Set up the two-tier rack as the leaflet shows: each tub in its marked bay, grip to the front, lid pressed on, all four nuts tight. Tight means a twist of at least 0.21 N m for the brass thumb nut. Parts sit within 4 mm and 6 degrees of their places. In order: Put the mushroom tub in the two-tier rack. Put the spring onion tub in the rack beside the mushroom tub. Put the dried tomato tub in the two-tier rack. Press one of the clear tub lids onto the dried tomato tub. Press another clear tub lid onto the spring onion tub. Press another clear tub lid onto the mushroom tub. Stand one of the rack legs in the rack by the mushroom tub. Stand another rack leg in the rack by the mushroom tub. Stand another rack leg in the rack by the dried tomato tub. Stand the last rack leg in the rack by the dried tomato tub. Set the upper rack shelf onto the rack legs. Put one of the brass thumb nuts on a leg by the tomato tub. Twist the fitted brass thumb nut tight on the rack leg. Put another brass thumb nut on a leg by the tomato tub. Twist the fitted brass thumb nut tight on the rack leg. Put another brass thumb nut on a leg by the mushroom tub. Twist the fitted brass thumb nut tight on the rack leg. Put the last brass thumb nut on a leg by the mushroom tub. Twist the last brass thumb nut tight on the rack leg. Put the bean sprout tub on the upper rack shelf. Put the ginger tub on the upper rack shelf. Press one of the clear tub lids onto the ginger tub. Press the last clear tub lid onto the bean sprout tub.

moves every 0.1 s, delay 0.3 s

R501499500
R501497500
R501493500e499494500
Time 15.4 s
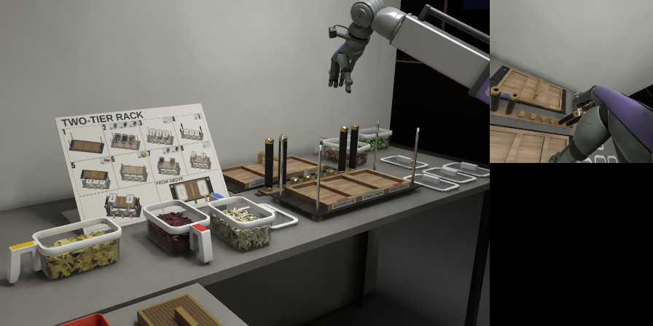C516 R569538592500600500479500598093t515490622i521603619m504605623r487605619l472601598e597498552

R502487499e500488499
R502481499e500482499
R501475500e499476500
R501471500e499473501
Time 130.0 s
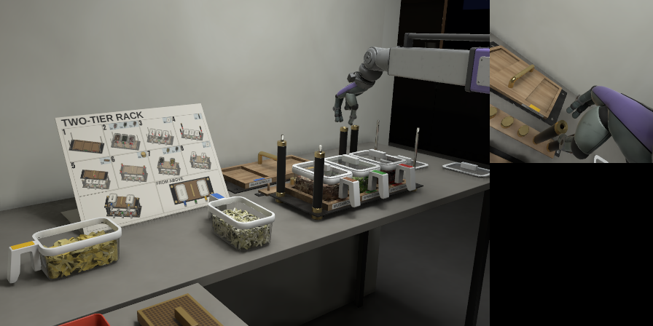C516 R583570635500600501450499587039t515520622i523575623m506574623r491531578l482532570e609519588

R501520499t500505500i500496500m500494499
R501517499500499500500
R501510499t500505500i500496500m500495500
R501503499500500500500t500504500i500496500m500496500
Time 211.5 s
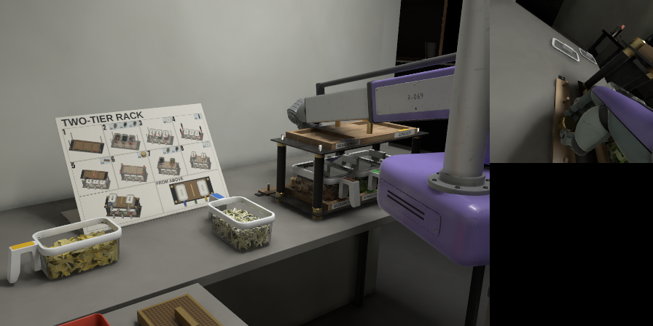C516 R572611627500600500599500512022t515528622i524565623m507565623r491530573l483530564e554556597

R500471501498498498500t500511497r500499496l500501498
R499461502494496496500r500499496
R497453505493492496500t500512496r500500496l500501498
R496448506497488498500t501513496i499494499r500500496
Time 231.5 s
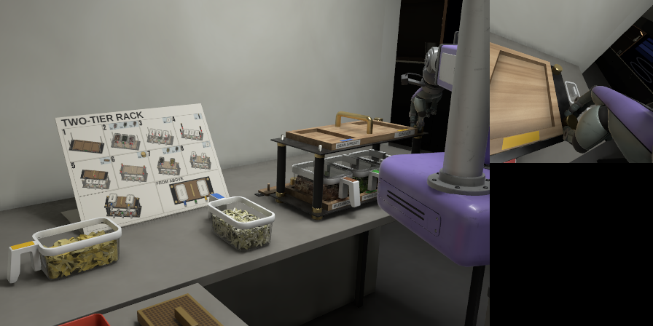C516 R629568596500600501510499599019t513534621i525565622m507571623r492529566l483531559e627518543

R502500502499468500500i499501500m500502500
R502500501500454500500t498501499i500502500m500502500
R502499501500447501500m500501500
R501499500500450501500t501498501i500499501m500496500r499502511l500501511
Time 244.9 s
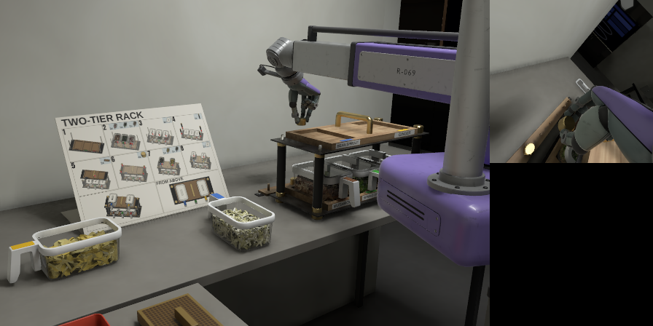C516 R544564608503600499565499576021t515529622i524565622m506564623r492528565l483531557e541514563

R496492486500481501500
R496492487500481501500
R496492487500481501500
R496492486500482501500
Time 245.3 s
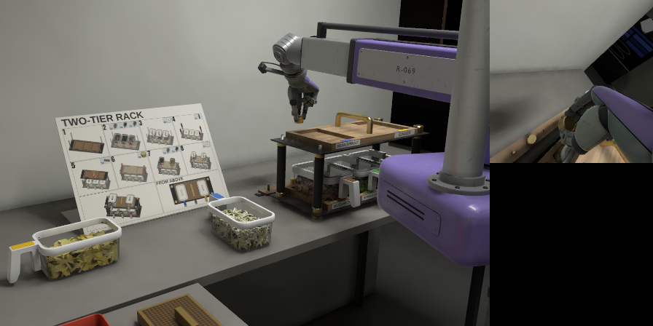C516 R541561603503600499542499591021t515529622i524565622m506564623r492528565l483531557e546512554

R496492486500482501500
R496493486500481501500
R496493486500481501500
R495493486500481501500
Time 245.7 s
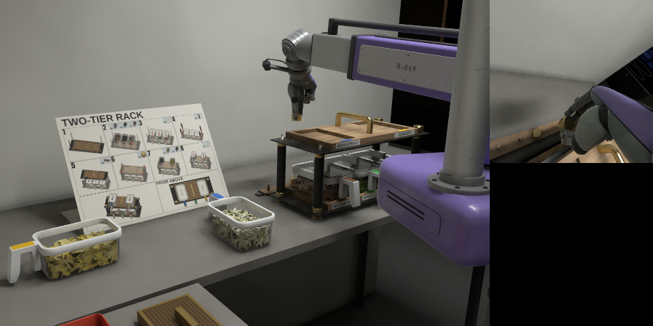C516 R539558597502600500516499599021t515529622i524565622m506564623r492528565l483531557e551510547

R495493487500481500500
R496493487500481500500
R496494486499482501500
R496494486499482501500
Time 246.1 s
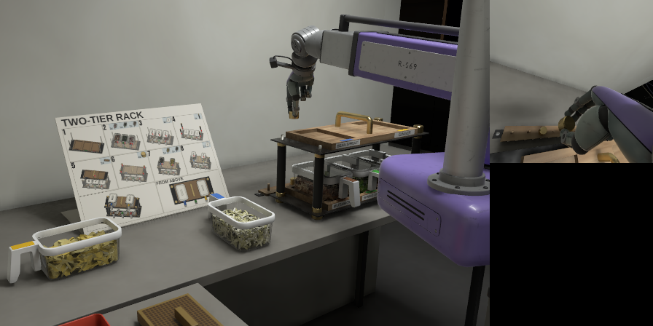C516 R536556592502600501488499599021t515529622i524565622m506564623r492528565l483531557e556508542

R496494486500481501500
R495494486500481501500
R495495485499481501500
R495496486499481500500
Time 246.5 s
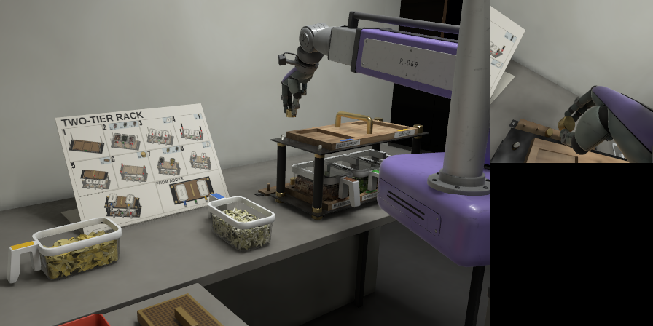C516 R534554586502600501462500593021t515529622i524565622m506564623r492528565l483531557e560506539

R496497486499481500500
R495497485499482501500t500512496i499495499r500501498
R495498486499482501500
R495500486499481501500
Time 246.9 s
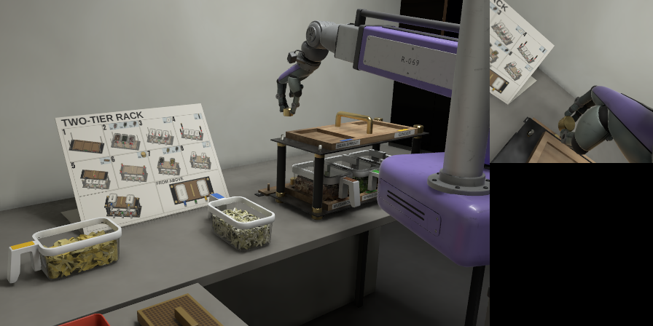C516 R531552581501600501438500579021t515529622i524565622m506564623r492528565l483531557e563505538

R496502487499481501500
R497503488499481500500
R498505491500482500500
R498507493499482500500
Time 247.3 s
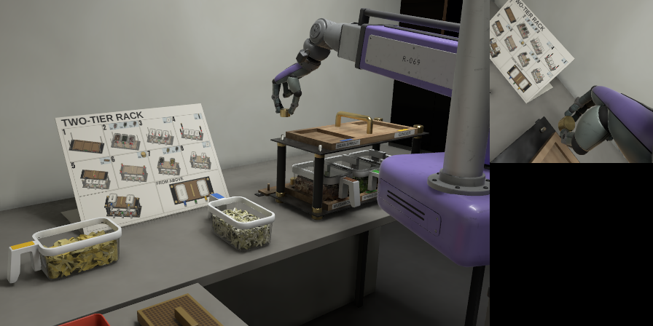C516 R528552575500600501419500559021t515529622i524565623m506564623r492529564l483531557e565505539

R499507496499486501500
R501503498499493501500
R502500499500498500500
hold
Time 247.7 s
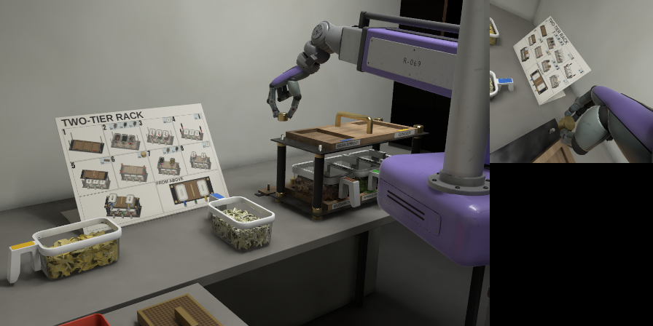C516 R527555571500600501407500536021t515529622i524565623m506564623r492529564l483531557e565508542

hold
R501506500
R501513500
R501516500501500501500
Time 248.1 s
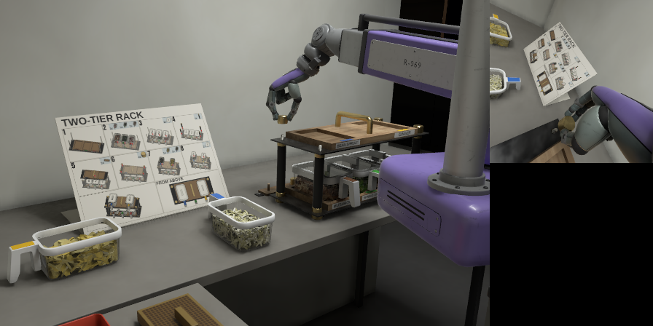C516 R527556571500600500406500533021t515529622i524565623m506564623r492529564l483531557e565508543

R501515500
R501511499
R501507499
R501505500
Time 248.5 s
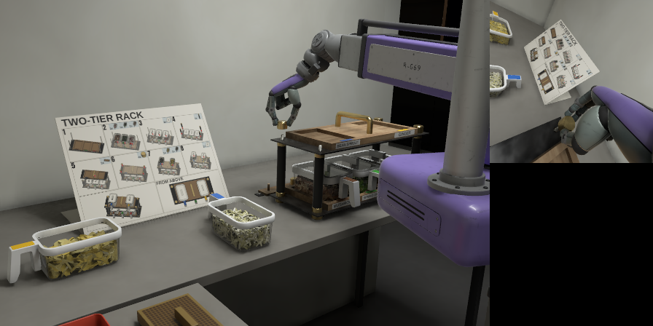C516 R527561571499600501406499533021t515529622i524565623m506564623r492529564l483531557e566513543

R502505500
R501507500
R501507500500501500500
R501503499500504500500
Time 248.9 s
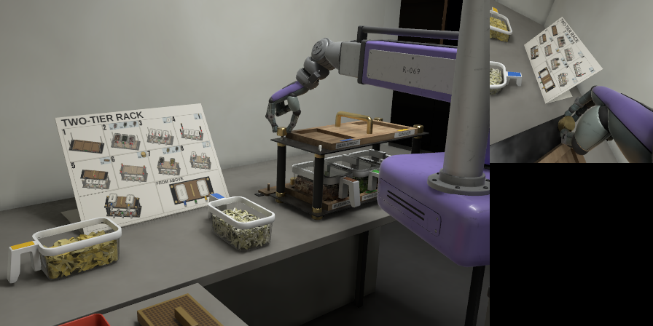C516 R527565571499600501406499533021t515529622i524565623m506564623r492529564l483531557e566516543

R501501500500509500500
R501501500500521500500
R501501500500530500500
R501500500501522500500
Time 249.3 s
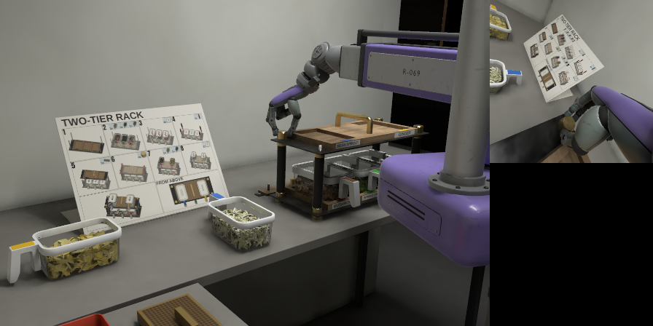C516 R527567571499600501407499536021t514528622i524564622m506563622r492529564l483531557e565517541

R501500500501509500500
hold
hold
R501500500500501500500t501507498i500498500m500497499r500500499
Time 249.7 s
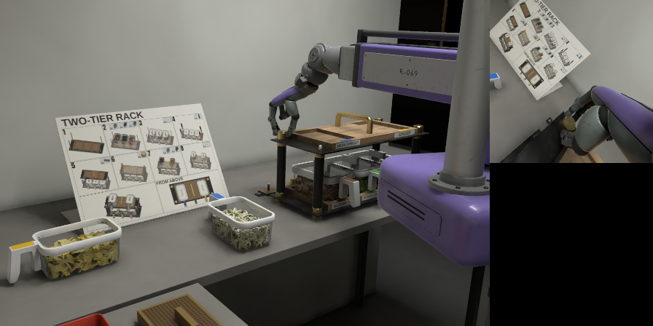C516 R527567571500600502422499563021t514528622i524564622m506564622r492529564l483531557e563517534

R501498500500502500500t500499500i500499500m500499500r500500501l500500501
R501494500500501500500i500501500m500501500r499500500l499500500
R501490500500499500500r500500499l500500499
R503489504499499500500t500500499i500502500m500501500r500500499l501500500
R504493508498500500500m500502500l501500500
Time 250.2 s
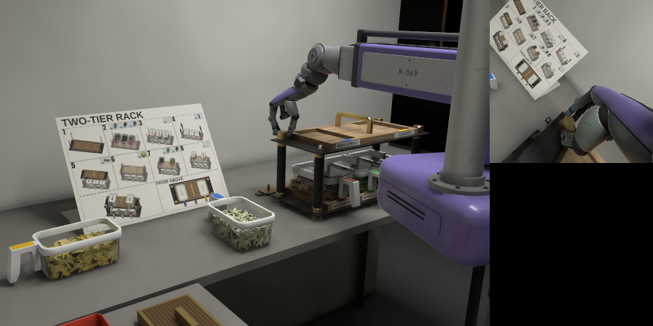C516 R527566571500600502423499564023t514526622i524565623m506564623r493529565l483531557e563517534

R504503507t501496500i500506500m500507500r500500503l500500502
R501510502t501494500i500508500m500509500r499501507l500500508
R495509500t501495501r499501506l500499509
R488503499r499500506l500501507
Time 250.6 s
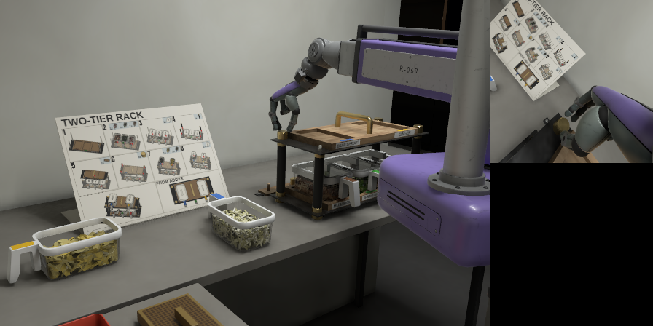C516 R527563573500600500423500563025t514526621i524566623m506566623r493529564l483531556e564515537

R485500497r499501507l500500503
R485500496r500500504l500501502
R485500500t505508499r500501503l500501502
R487500507t506512498r500501502l500501506
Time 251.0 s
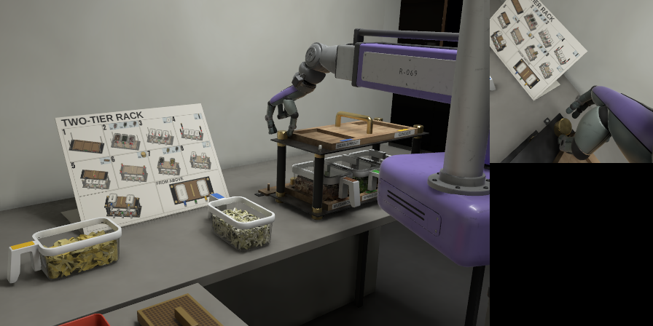C516 R525566573500600500423500564043t512516622i524574623m506574623r492530573l482531564e560517537

R493500513t503516497
R501500516t498518497l500501504
R510499514t494516497
R516499508t492509499
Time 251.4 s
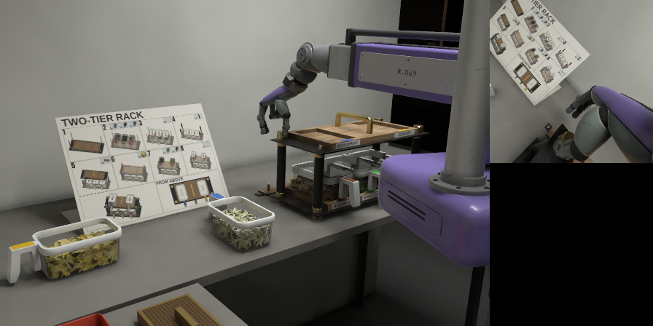C516 R519567574500600500423500564048t521511623i524574623m506574623r491531577l482532568e556517539

R517500499t489500500
R514499491t489493502
R510492488t489486504
R508485489t493479506
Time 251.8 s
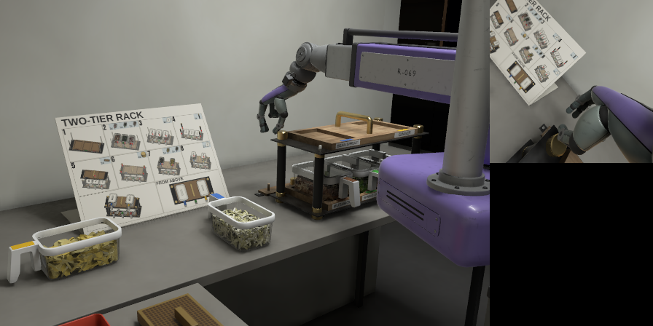C516 R522566578500600500423500564023t521536618i524574623m506574623r491531579l482532570e559517541

R509486490t499476505
R510497493t504482503
R508508498t505496501
R503512500t505502500
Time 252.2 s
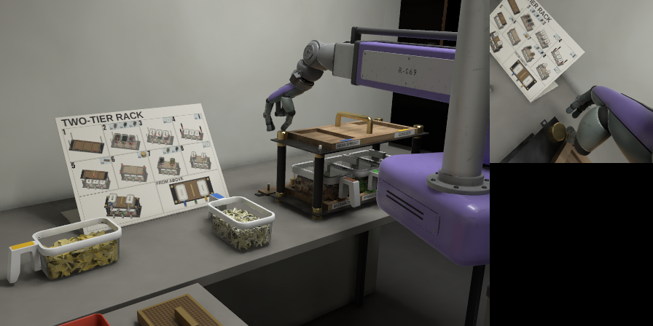C516 R526563575500600500423500564033t508527621i524574623m506574623r491531579l482532570e562514537

R495509500
R487508499t504505500
R483508498t506506500
R484503497t503504500
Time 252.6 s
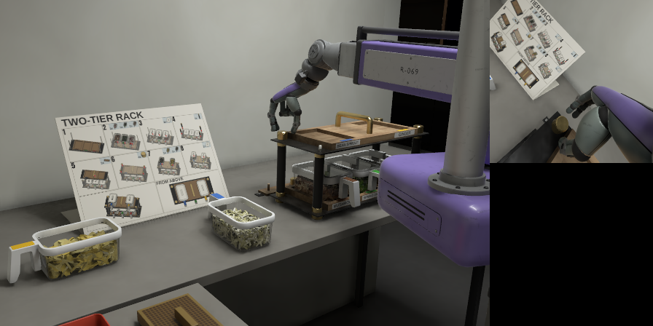C516 R528565573500600500423500564043t511516621i524574623m506574623r491531579l482532570e563516537

R486499501t504509500
R487499508t504512499
R493500514t500515498
R501500516t496517498
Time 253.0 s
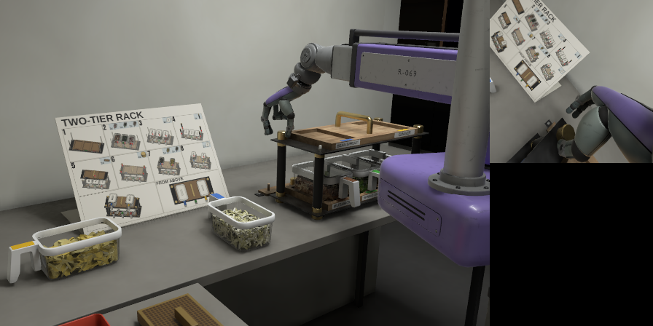C516 R522567572501600500423501564047t515512623i524574623m506574623r491531579l482532570e557517537

R510499513t493514497
R516499507t491507499
R517499499t489498500
R514498492t489491502
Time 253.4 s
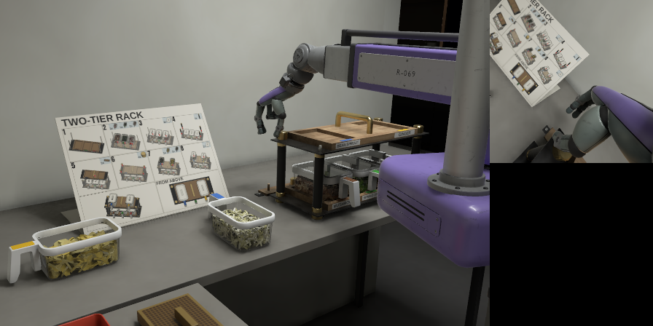C516 R519567577500600500423500564033t525526621i524574623m506574623r491531579l482532570e556517541

R510492488t491485503
R508486488t495480505
R509489491t500478505
R510497494t505485503
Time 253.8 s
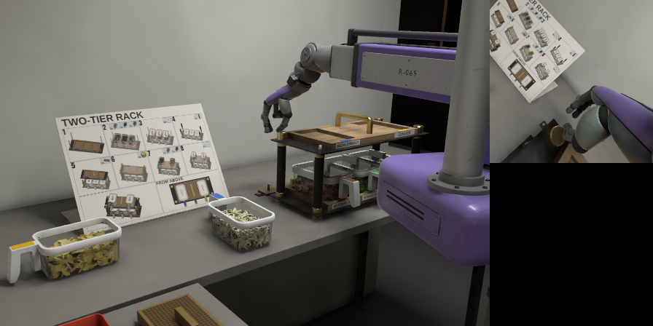C516 R524566577500600500423500564020t511539617i524574623m506574623r491531579l482532570e561516539

R508507498t506497501
R503512499t505502500
R494509500t503504500
R487509500t504504500
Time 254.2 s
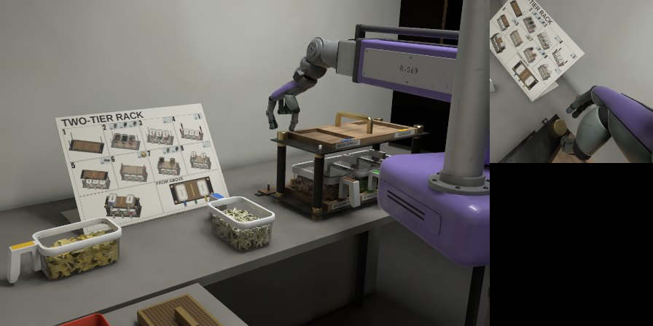C516 R527564573500600500423500564043t511516622i524574623m506574623r491531579l482532570e564515537

R483508499t506506500
R484504497t504504500
R486499500t504509499
R487500507t504512499
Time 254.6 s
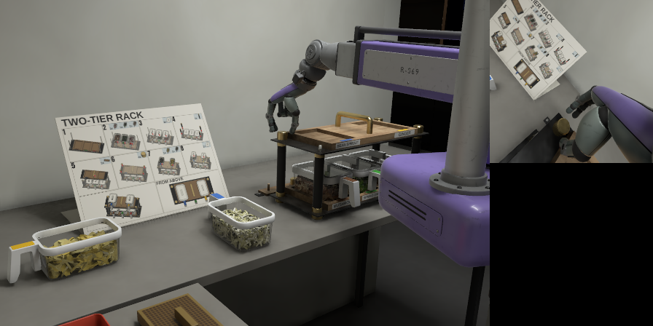C516 R525567573501600499423501564043t512516622i524574623m506574623r491531579l482532570e560517537

R493499514t501515498
R501499516t497516498
R510499514t493514498
R515499508t488509498
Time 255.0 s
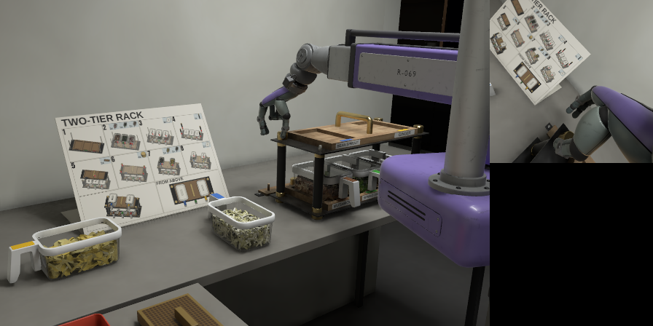C516 R519567574500600500423501564047t522512623i524574623m506574623r491531579l482532570e556518539

R516499499t488499500
R514498491t488492502
R511492489t491485503
R508486489t495479505
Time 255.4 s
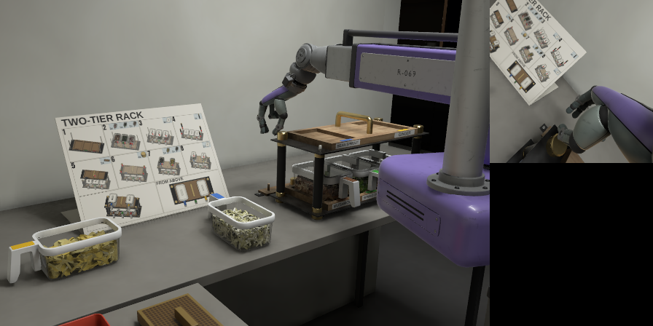C516 R522567578500600500423500564023t520536618i524574623m506574623r491531579l482532570e559517541

R508489491t500477505
R509497494t504485503
R508506498t505497501
R503511499t505503500
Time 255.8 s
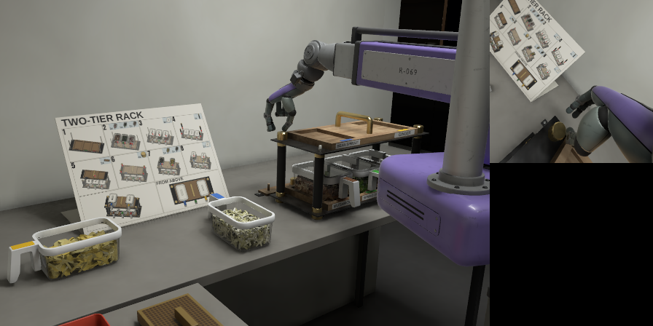C516 R526564574500600500423500564034t508525620i524574623m506574623r491531579l482532570e562515537

R495510500t504505500
R487510500t505505500
R483509499t507506500
R484506498t504504500
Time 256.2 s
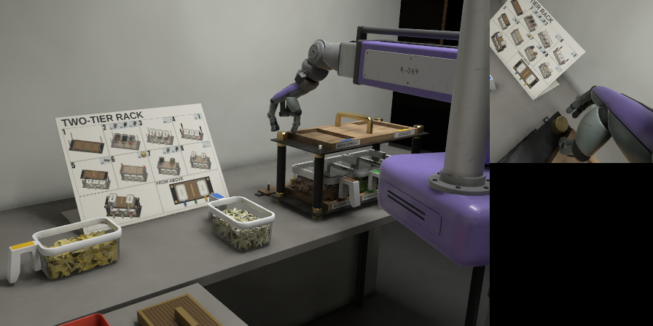C516 R528565573500600500423500564042t510517621i524574623m506574623r491531579l482532570e562516537

R486499501t505509500
R487500508t504512499
R493500514t500514498
R501499516t496516498
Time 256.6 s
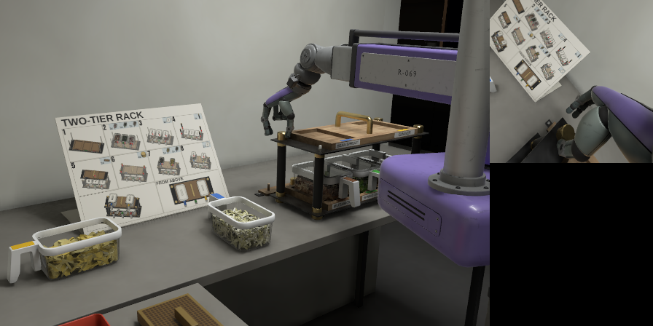C516 R522567572501600499423501564047t515512623i524574623m506574623r491531579l482532570e557518537

R510499513t493514498
R516499508
R517500499t488498500
R514499492t487490502
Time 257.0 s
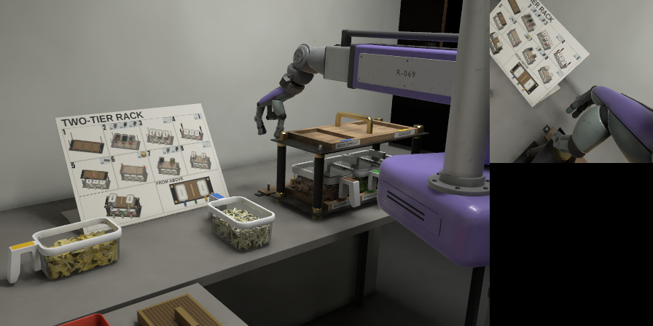C516 R519567577500600500423500564033t526526621i524574623m506574623r491531579l482532570e556517541

R510492489t488483504
R508486488t492482505i500498500m500498500
R507488486501499500500t495480505
R507496486t504491503i500500501m500499500
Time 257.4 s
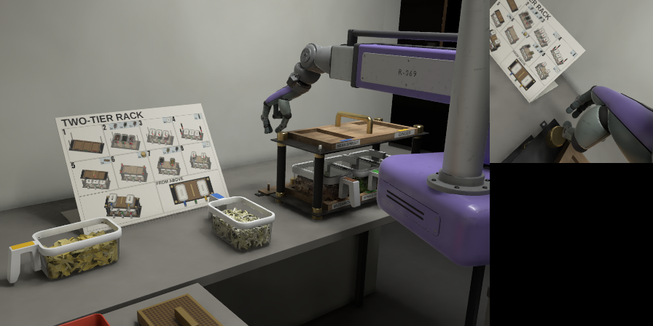C516 R524567577500600500423500564018t513541616i524574623m506574623r491531579l482532570e561517539

R505505491t507499501i500501500
R502509496t508508500i500499500m500498500r500500498l500500499
R501507499t505503500i500498500r500500499l500500501
Ri500498500l500500501
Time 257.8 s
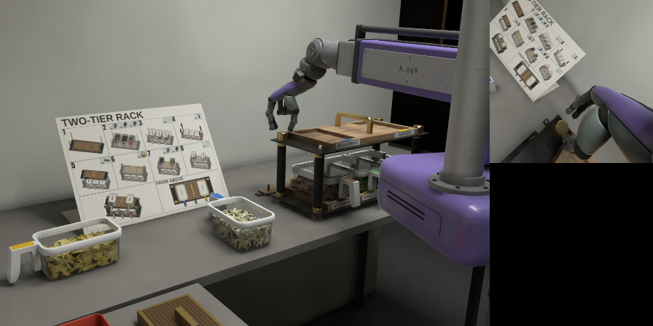C516 R526564572500600501422499563036t507521621i524573623m506573623r491531579l482532570e563515535

hold
hold
R501495500t500496500i500503500m500504500
R501490501
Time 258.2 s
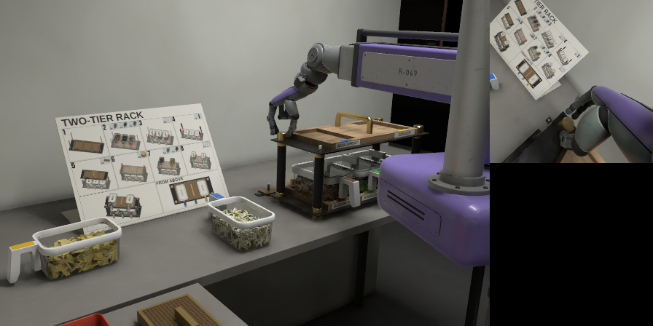C516 R527566571500600501422499563031t515524622i524571623m506571623r491531578l482532570e563517534

R503491505
R505496508499500500500
R504505506
R501511503
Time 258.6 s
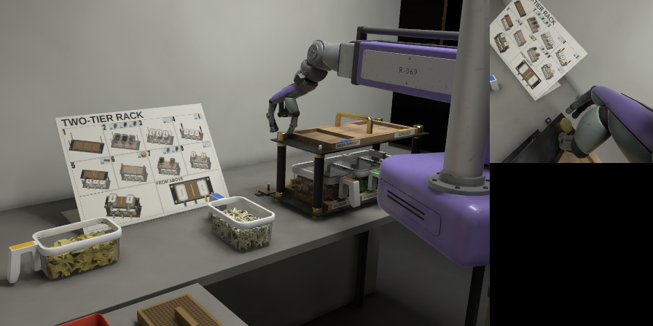C516 R527564572500600501422499563038t515521622i524574623m506574623r491531578l482532570e563515535

R494509500
R488504499
R486500497
R485500496
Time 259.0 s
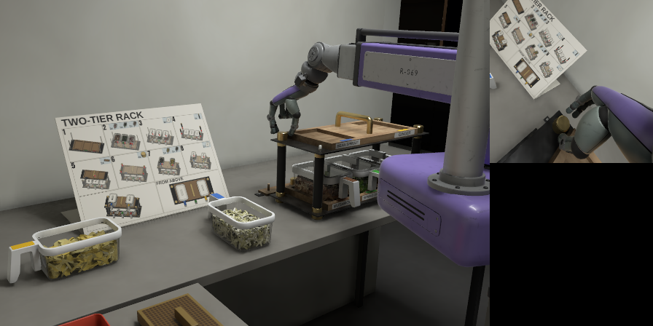C516 R526567574500600500422500563039t515520622i524574623m506575623r491531578l482532570e563517537

R485499500t504508499
R487499507t505512498
R493500513t502516498
R499498516t498519497
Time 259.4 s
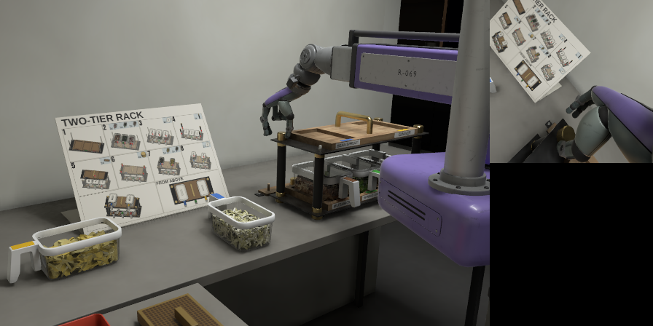C516 R521567573501600500422501563050t515510623i524574623m506575623r491531578l482532570e558518537

R503491516t494521496
R506485512501500501500t489514498i500498500m500499500
R517488496
R526497478501498500500t489508499i499492499m500493499r500499497l501500498
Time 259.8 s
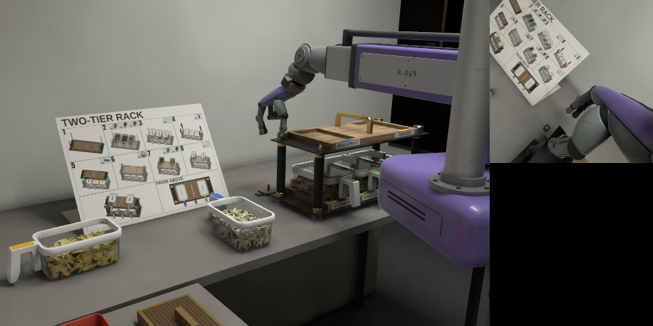C516 R519566576500600499423501563050t530510623i524574623m506575623r491531578l482532570e556517541

R519507477501496500500t499518495i499487498m499487497r500499496l501499496
R508514489500492500500t499497501i500499500m500500501r500501500l500500501
R502512499499480500500t499495502i501500501m500501501r500501501
R501508501499470499500t499497502i500502500m500501501l500501503
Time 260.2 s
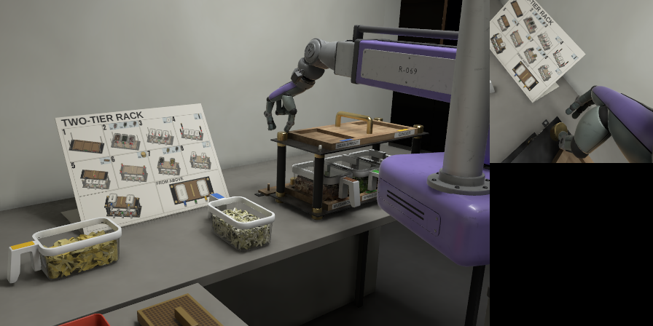C516 R527565571500600501421499562024t516529620i523567622m506569622r491531577l482532568e563516535

R502502501499477500500t500506499i500498499m500496499r500499498l501500499
R503498500499492500500t501510498i499496499m500494499r500499496l501500497
R504498499t500499501i500498501m500499501r500499500l500501501
R503499499500502500500t500505499i500499500m500498499r500500501l500501502
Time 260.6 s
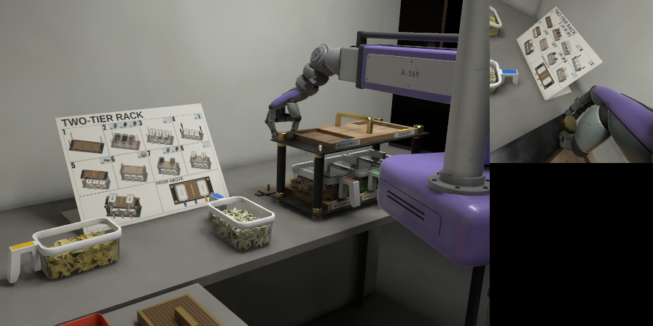C516 R527568571500600500406500535025t515527621i524567622m506568622r491532578l482532570e565518542

R504499498500503501500t501518494i499492498m500490496r500499498l501500500
R504499498500505501500t504530486i498485495m499484493r500499496l502499496
R503499498500515500500t504529486i498483494m499482492
R502499498500526499500t504529486i497480494m499479491r500499496l502499496
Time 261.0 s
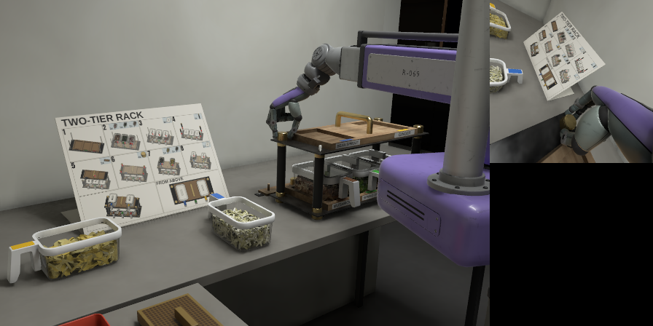C516 R528568571500600500407500536022t515531621i524568624m506568623r491531577l482532569e566518541

R501499497500532500500t504528487r500499496l501499496
R501498497501534500500r500499496
R501498498501534500500r500499496l501500496
R501499498500533500500m500478491r500499496l501500497
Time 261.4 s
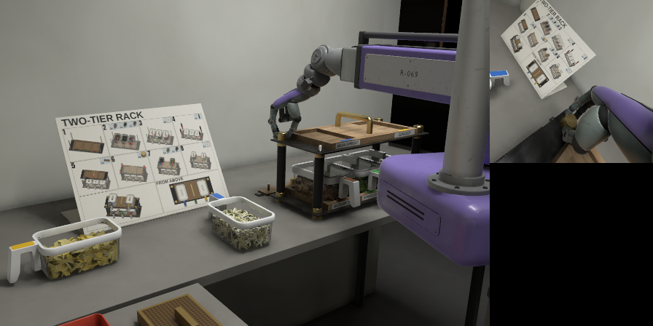C516 R528568570500600500423500563019t514534620i524567623m506568623r492530573l483531564e564518534

R501499498500533500500
R501498498501532499500t508528486i497482495m499478491r500499496l500500498
R501498498501521499500
hold
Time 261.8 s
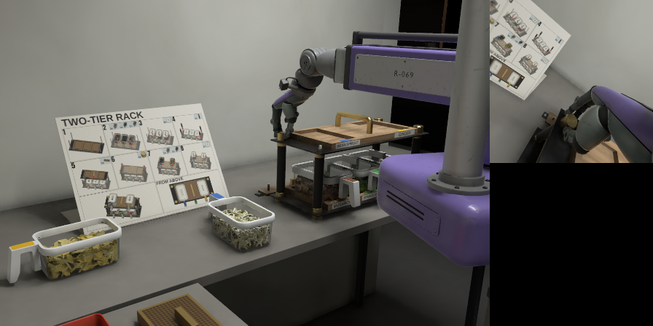C516 R527568570499600500460500592018t511534620i525566623m508569623r492528569l484530560e557518525

R502498498500503500500t512528486m497477490r500500497l500501499
hold
hold
hold
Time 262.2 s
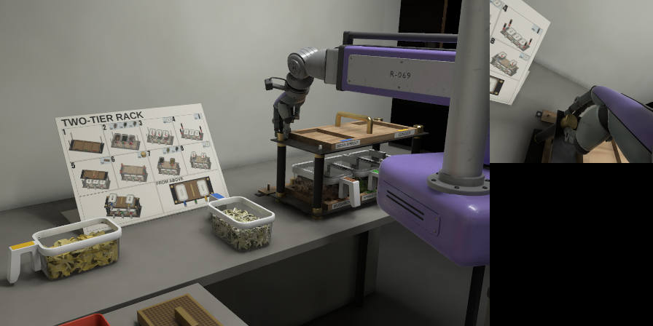C516 R527568570500600500477499597018t510534620i525566623m507569623r492528566l483530558e553518523

R502498500500500500500t507515494i498491498m501489496
R502498502500498500500t499500500i500499500m501500500r500500501
R501498503500497500500t500499500i500501500m501501500
R501499503500494500500i500501500m500502500
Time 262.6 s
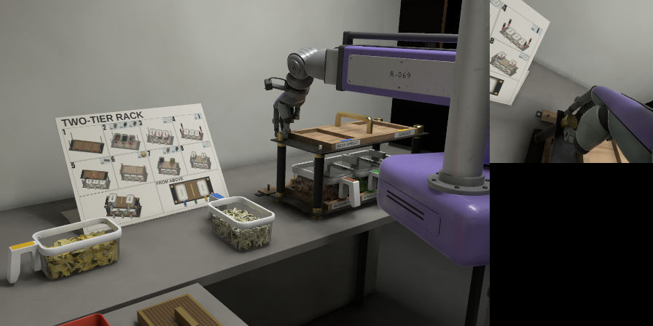C516 R527568570500600500477499597018t511534620i525566623m503567623r492528565l483531557e553518523

R501500502499478500500t500501499i500501500
R501500501499460500500i500502500m500502500r500500499
R501499502500449500500t500499499i500504500m500504500
R501499502500447501500t504498501i499499500m502498500r499503512l499501514
